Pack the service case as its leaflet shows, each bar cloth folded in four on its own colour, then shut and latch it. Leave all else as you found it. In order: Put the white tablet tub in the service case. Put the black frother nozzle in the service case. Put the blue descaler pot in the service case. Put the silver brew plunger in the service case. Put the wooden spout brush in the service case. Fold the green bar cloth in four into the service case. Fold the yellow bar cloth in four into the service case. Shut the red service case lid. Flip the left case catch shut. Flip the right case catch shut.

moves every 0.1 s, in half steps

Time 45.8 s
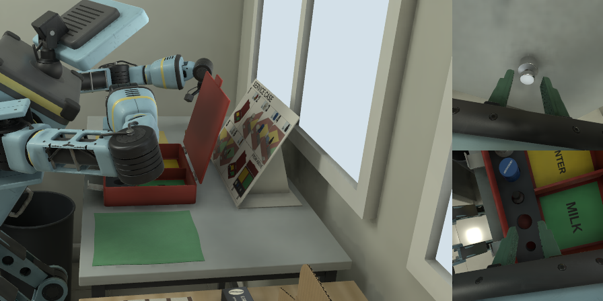C521 R443648607494591540599500515032e463606510 L503666745525596511460500591043e414625737

R543488424481498498500e471494446 L504514501
R544490422481498495503e470496451 L503508500
R544492425481498495500e472498458 L500504500
R544494428481498498500e475498464
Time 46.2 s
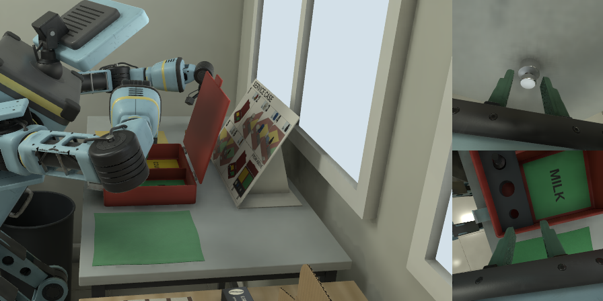C521 R452646590495596527599500517039e457606499 L504668745525596511460500591043e414626736

R546496426481498498500
R543500424482498496500
R538502423482498496500
R539502426484498498500
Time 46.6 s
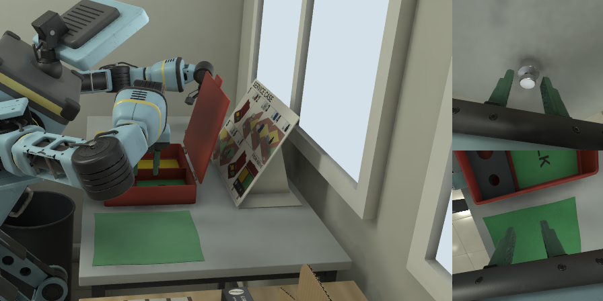C521 R462645574497599515598500519039e451607491 L504668745525596511460500591043e414626736

R539502426485498496500
R539502426485500496500
R534500435485500496500e476496479
R529500444487500497500
